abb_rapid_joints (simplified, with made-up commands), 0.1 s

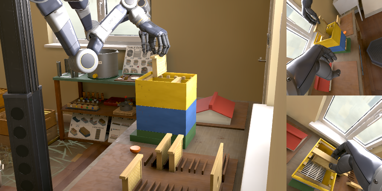R joints -25 31 -16 99 -23 -101 47, 493 0 379, 7 4 -100, 96 -27 6, 15, tips 14 30 125, 21 60 125, 4 61 125, -12 60 122, -28 57 109. L joints 77 47 -63 93 82 -101 -70, 401 315 349, 0 -1 -100, -23 97 -1, 33, tips 15 -23 125, 21 -71 125, 4 -71 125, -12 -71 121, -27 -73 109. Torso joints 844. Base. Camera 557 -1384 605, -9 95 -28, 100 9 -2
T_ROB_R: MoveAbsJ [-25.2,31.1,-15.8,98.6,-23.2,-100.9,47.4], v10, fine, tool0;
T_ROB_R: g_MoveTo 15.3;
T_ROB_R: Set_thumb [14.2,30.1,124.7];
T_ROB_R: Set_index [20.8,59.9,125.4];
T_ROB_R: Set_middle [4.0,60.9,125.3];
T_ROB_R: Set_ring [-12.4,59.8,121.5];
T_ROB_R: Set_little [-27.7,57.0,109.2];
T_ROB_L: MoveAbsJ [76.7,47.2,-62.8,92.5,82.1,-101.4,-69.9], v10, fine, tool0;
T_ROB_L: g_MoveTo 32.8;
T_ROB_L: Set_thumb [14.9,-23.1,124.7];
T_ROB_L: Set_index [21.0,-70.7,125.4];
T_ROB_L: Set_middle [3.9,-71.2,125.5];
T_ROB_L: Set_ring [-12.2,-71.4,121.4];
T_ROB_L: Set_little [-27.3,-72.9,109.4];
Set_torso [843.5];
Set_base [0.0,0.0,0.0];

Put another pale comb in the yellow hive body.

T_ROB_R: MoveAbsJ [-25.4,30.7,-15.8,98.3,-23.1,-100.4,48.0], v20, fine, tool0;
T_ROB_R: g_MoveTo 0.5;
T_ROB_R: Set_thumb [14.7,45.3,120.4];
T_ROB_R: Set_index [20.5,50.0,122.2];
T_ROB_R: Set_middle [4.0,59.4,124.9];
T_ROB_R: Set_ring [-12.4,56.2,120.9];
T_ROB_L: g_MoveTo 32.6;
T_ROB_L: Set_thumb [15.0,-23.1,124.8];
T_ROB_L: Set_index [20.9,-70.8,124.7];
T_ROB_L: Set_middle [3.9,-71.3,125.5];
T_ROB_L: Set_ring [-12.2,-71.5,121.4];
T_ROB_L: Set_little [-27.4,-73.0,109.4];
Set_base [0.0,0.1,0.0];
